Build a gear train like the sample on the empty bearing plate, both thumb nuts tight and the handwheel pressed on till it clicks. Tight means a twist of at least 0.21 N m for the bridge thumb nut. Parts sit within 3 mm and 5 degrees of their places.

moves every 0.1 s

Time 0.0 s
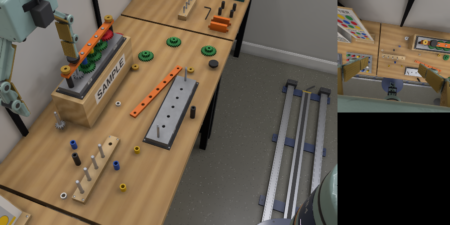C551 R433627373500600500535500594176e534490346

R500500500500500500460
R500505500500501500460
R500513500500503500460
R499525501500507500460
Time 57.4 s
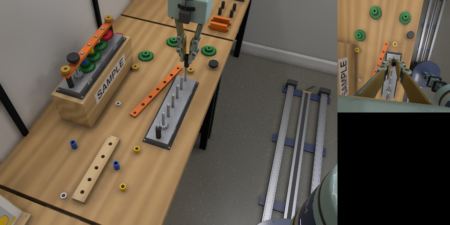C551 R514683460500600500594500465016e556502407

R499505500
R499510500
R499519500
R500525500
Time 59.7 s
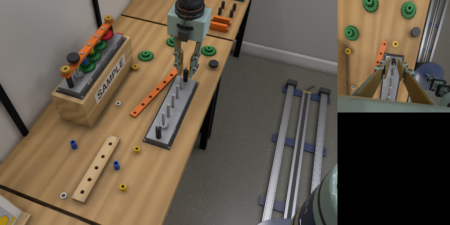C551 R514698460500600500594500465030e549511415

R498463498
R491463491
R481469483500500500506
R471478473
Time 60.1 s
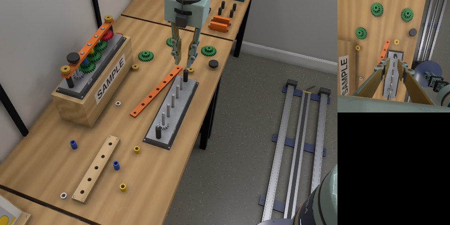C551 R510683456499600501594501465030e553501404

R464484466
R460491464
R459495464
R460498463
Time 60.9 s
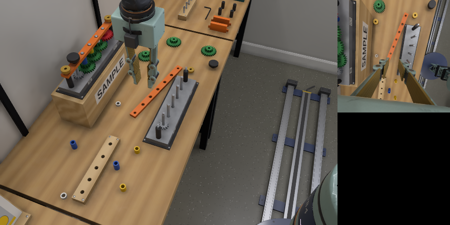C551 R479678428501600501594500465036e535501383

R458506464
R458508465
R457509466
R457512466
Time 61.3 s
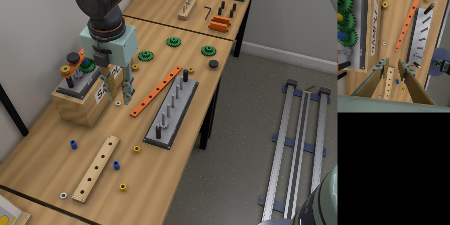C551 R461681412501600501594499465036e524505375

R457513467
R457516469
R457518471
R457522474
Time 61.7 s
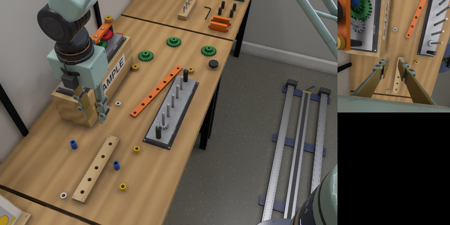C551 R441688397501600501594499465036e511514368

R458525477
R463527484499500502500
R470527490
R480522496
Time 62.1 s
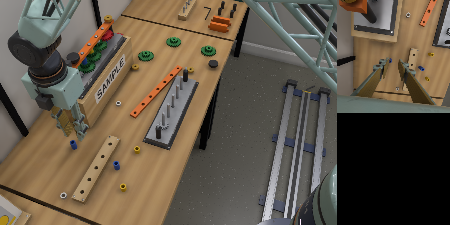C551 R426698389502600500594498465036e498526364

R488517499
R495509501
hold
hold
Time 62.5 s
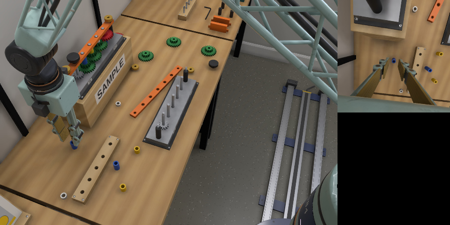C551 R422703389501600500594499465036e496529365

hold
R500510500
R500519500
R500522500
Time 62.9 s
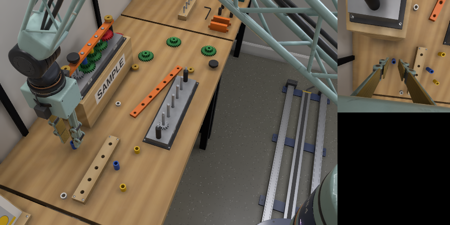C551 R422707389500600500594500465036e494532365

R501517500
R501509500
R500504500
hold
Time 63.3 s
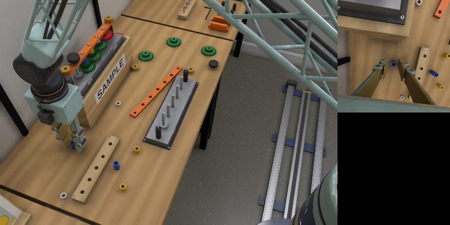C551 R423712389500600500594500465036e492535366

R500499500500500500464
hold
R500500500
hold
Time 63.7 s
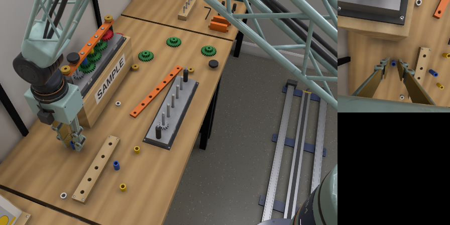C551 R423711389500600500594500465024e492534366

hold
hold
hold
hold
R501492500
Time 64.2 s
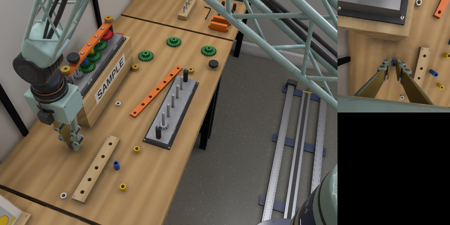C551 R423711389500600500594500465017e492534366

R505484500
R517476502
R529475506
R539475513
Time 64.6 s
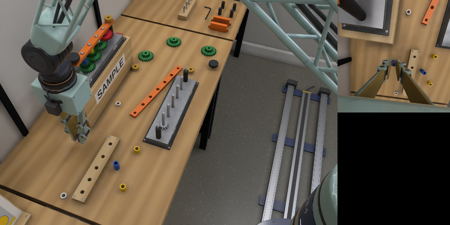C551 R431701391498600501594502465017e499526366

R544478520
R546483525
R546486527
R545488530
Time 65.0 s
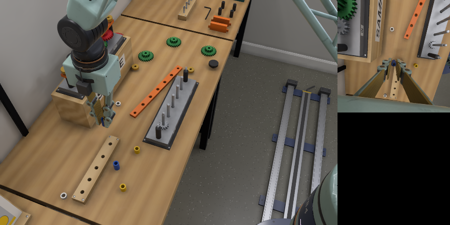C551 R448695400498600500594502465017e512514372

R545489531
R545490532
R544492533
R543493534
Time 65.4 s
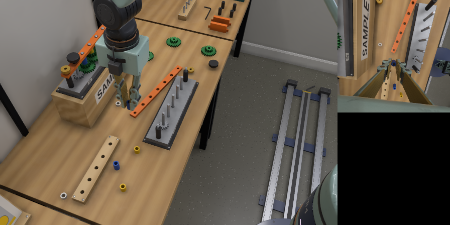C551 R469690415498600499594502465017e524507381

R543493534
R544494534
R543495535
R542496535
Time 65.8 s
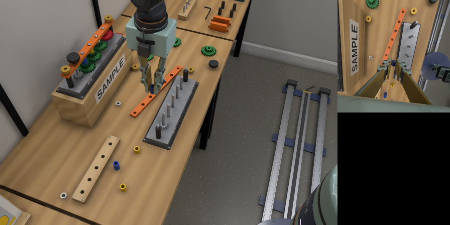C551 R488688430498600499594501465017e536503390

R542496536
R541497535
R539498534
R533500528
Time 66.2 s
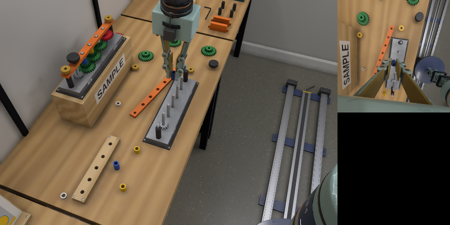C551 R505686444498600499594501465017e547502399

R525502522
R514506514
R506509507
hold
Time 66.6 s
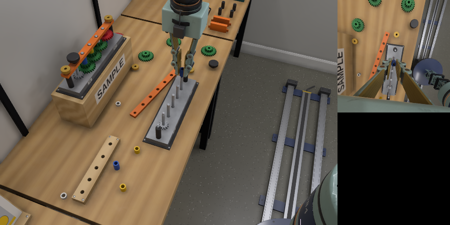C551 R510689449500600499594500465017e550503404

hold
R500500500
hold
hold
hold
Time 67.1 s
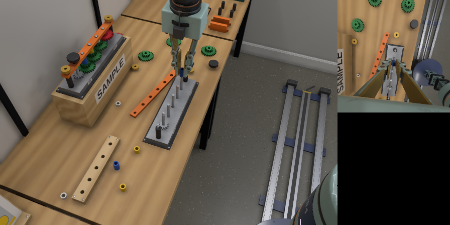C551 R510689449500600500594500465017e550503404

R500504500
R500510500
R500518500
R500523500
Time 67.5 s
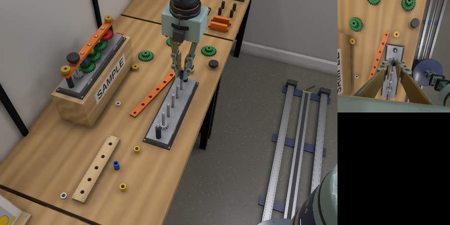C551 R510692449500600500594500465017e548506406

R500528500
R500530500
R500524500
R500515500
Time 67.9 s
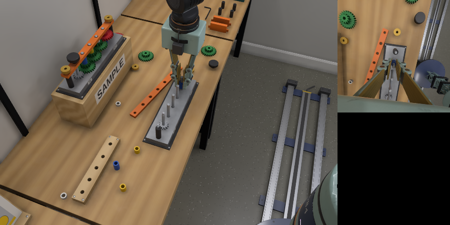C551 R510705449500600499594499465017e543513412

R500507500
hold
hold
R500500500
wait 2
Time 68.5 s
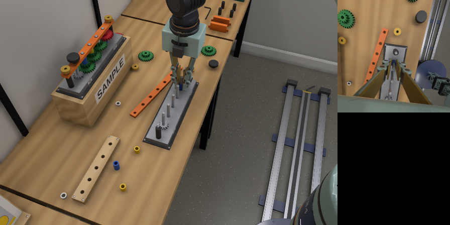C551 R510707449500600500594500465017e542514413

hold
R500500500500500500514
R500500500500500500513
hold
hold
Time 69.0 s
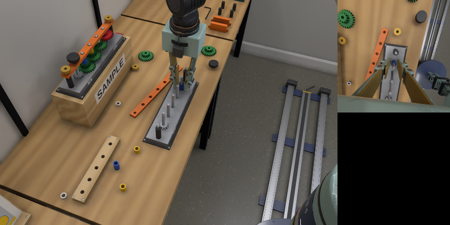C551 R510707449500600500594500465030e542514413

hold
hold
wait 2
R500492500
R500482500
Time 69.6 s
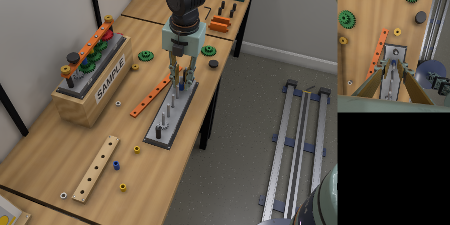C551 R510704449500600500594500465030e542514412

R501468499
R500461499
R497459496
R491464492500500500506
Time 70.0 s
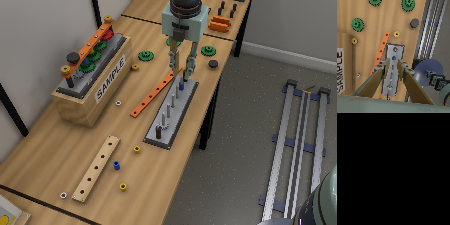C551 R510690448499600501594501465030e549503404

R481473482
R472482470499500499500
R465493463
R465500459
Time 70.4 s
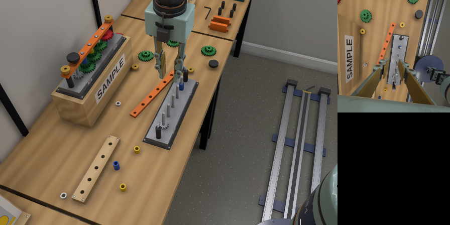C551 R497682435501600501594500465036e546498393

R468505457
R469509456
R472512455
R475514454
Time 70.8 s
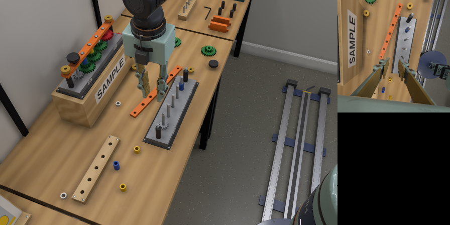C551 R485686416501600501594499465036e536500382

R478517453
R479520453
R481523453
R485524455
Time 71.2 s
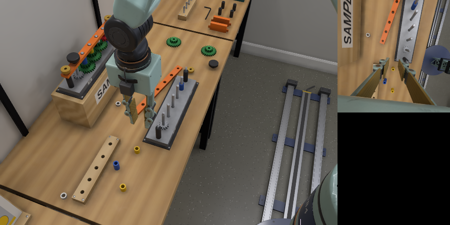C551 R477694396501600501594499465036e525504373

R489526462
R492526470
R495522481
R498516490
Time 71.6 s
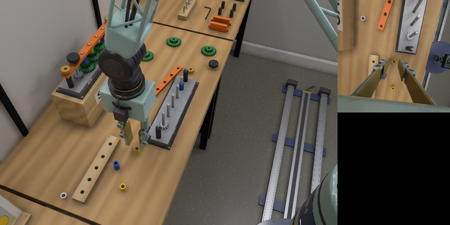C551 R473704385501600501594500465036e515510367

R500509497
hold
hold
hold
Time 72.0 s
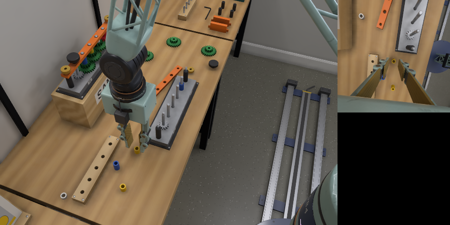C551 R473705385500600500594500465036e513511368

R500508499
R500516499
R500518500
R500514500
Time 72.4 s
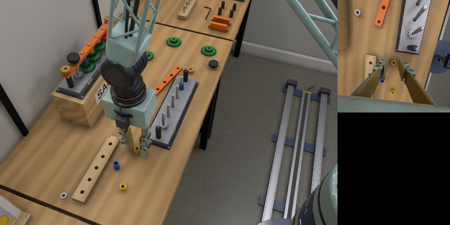C551 R474711385500600500594500465036e510515370

R500508500
hold
hold
R500499500500500500464
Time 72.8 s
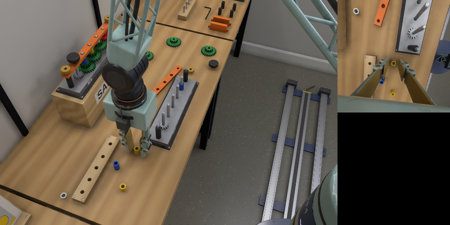C551 R473713385500600500594500465036e509517370

R500500500
hold
hold
hold
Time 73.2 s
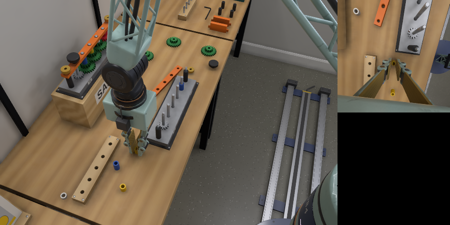C551 R474713385500600500594500465016e509517370

hold
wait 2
R500492500
R501482501
R504469506
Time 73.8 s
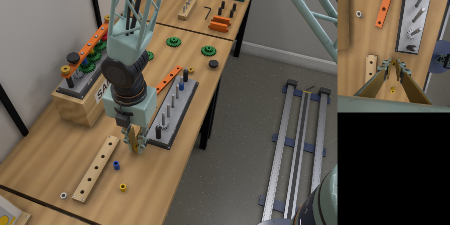C551 R474707385500600500594500465016e511514369

R507463512
R512461521
R517464529
R522470536
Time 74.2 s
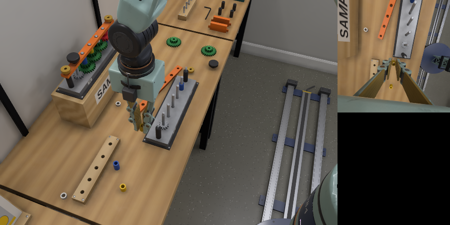C551 R480691395499600500594501465016e525502371

R525475541
R526482543
R527487544501500499500
R528492545
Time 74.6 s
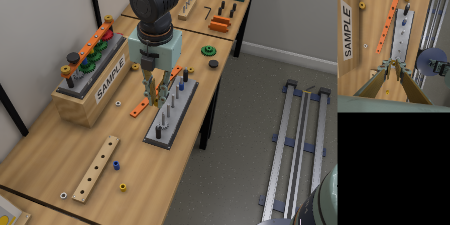C551 R491684413499600499594501465016e538497379

R528496546
R528501546
R528504544
R524509538
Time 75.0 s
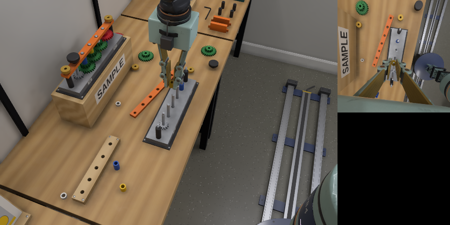C551 R502684432499600498594501465016e546497391

R518513529
R511516517
R505514507
R501509502
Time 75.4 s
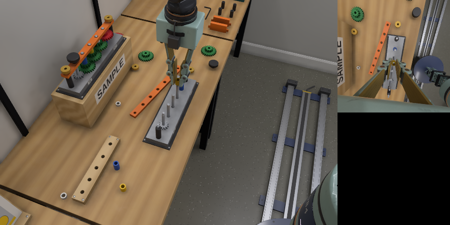C551 R506689438499600499594500465016e547501398

hold
hold
R500505500
R500511500
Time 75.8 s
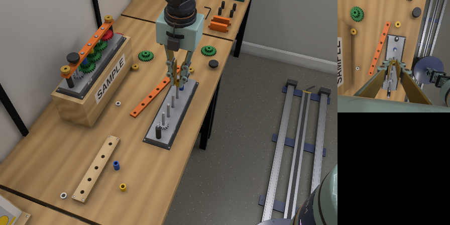C551 R506691438500600500594500465016e546502399

R500518501
R501523500
R500529500
R500530500
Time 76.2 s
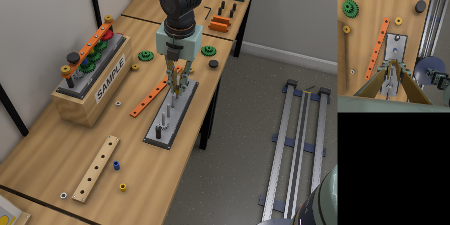C551 R506702438500600499594500465016e541509404

R500524500
R500516500
R500507500
hold
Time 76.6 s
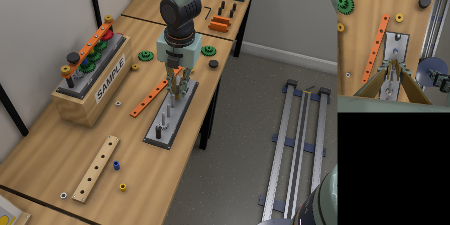C551 R506708438500600500594500465016e537514407

hold
R500501500500500500514
hold
hold
hold
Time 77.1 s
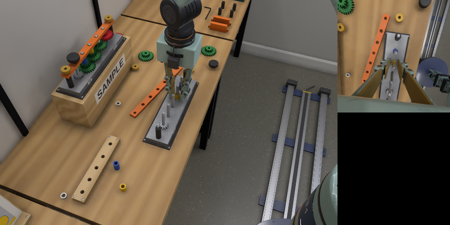C551 R506708438500600500594500465030e537514407

hold
hold
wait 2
R500491500
R500481500
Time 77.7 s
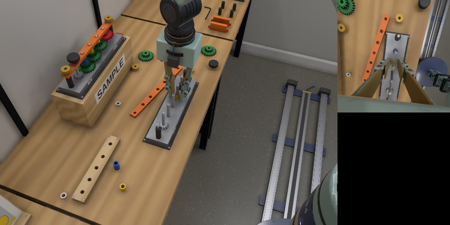C551 R506707438500600500594500465030e538513407

R500467500
R499458500
R495452500500497499500
R489453499499492499506
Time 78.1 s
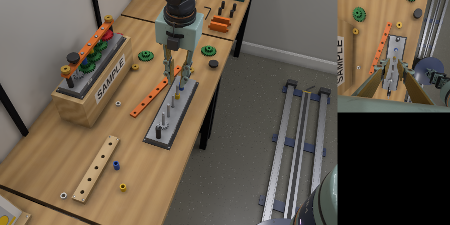C551 R505687438499600501595501468030e546502398

R475461498499482499500
R462468497499473499500
R451478496499467499500
R448486496499464500500
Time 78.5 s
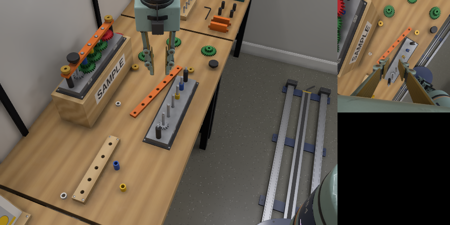C551 R488674437501600500600499508036e545497389

R447494496500462500500
R447500495500462501500
R447508495500463501500
R448516496500464502500
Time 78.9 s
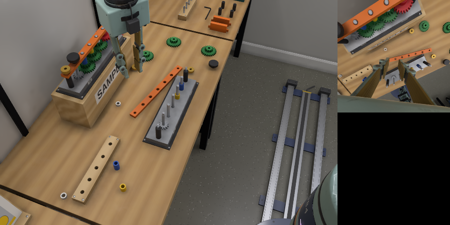C551 R466675435502600500580498560036e533504387

R455526496500469502500
R465535497500475502500
R479544499500485502500
R492549499
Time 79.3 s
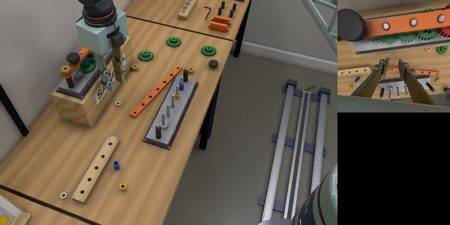C551 R453691434502600500558499581036e519517390

R499547499500499503500
R500542499
R500531500
R500520500
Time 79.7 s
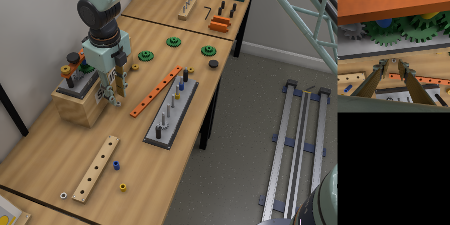C551 R453706434501600499558500582036e512527395

R501509500
R501503500
hold
hold
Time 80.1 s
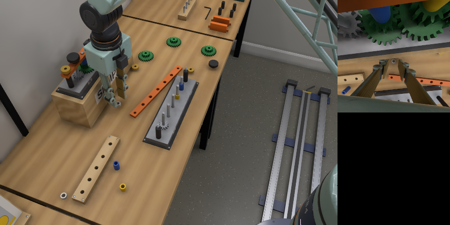C551 R453708434500600500558500581036e512528396

R499506500
R499511499
R499513499
R500510500
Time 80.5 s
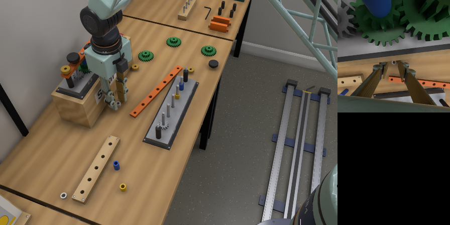C551 R453712434500600500558500581036e510531397

hold
R500502500
hold
R500500500500500500464
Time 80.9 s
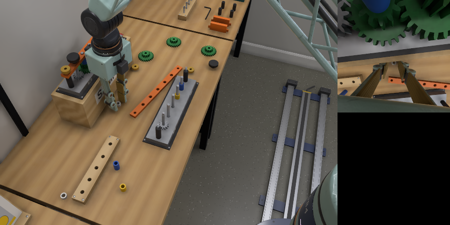C551 R453713434500600500558500581036e509531397

hold
hold
hold
hold
